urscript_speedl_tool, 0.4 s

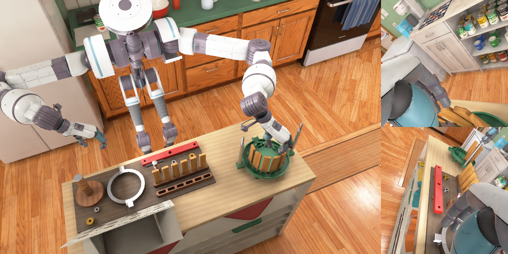R -520 1049 764, 0 100 0, 100 0 0, 60, tips 21 18 153, 30 98 155, 6 98 154. L 317 1029 697, 10 99 7, -86 5 50, 26, tips 21 -35 153, 30 -81 154, 6 -81 154. Base. Camera 1252, -4 78 63, 100 6 0

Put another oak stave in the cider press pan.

speedl(in_tool([0.000, 0.000, 0.000, 0.00, 0.00, 0.00]), a=5) # right
rq_move(127) # right
set_thumb([0.000, 0.000, 0.000]) # right
set_index([0.000, 0.000, 0.000]) # right
set_middle([0.000, 0.000, 0.000]) # right
speedl(in_tool([0.202, 0.164, -0.020, 0.10, -0.17, 0.48]), a=5) # left
rq_move(200) # left
set_thumb([0.000, 0.000, 0.000]) # left
set_index([0.000, 0.000, 0.000]) # left
set_middle([0.000, 0.000, 0.000]) # left
set_base([0.000, 0.000, 0.000])
